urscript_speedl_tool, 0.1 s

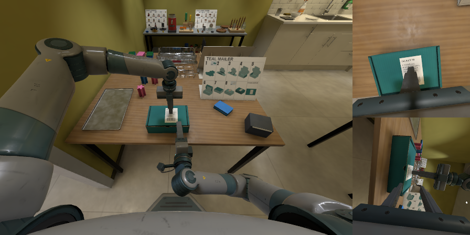R 14 498 338, -5 22 97, -1 -98 22, 60. L -33 520 482, 0 100 1, 100 0 1, 0. Base. Head 0 50. Camera 1401, 0 77 64, 100 0 0

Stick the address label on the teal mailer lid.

speedl(in_tool([-0.054, 0.017, -0.027, 0.00, 0.00, 0.00]), a=5) # right
rq_move(135) # right
speedl(in_tool([-0.012, 0.003, 0.033, 0.00, 0.00, 0.00]), a=5) # left
rq_move(255) # left
set_base([0.000, 0.000, 0.00])
set_head([0.00, 0.00])
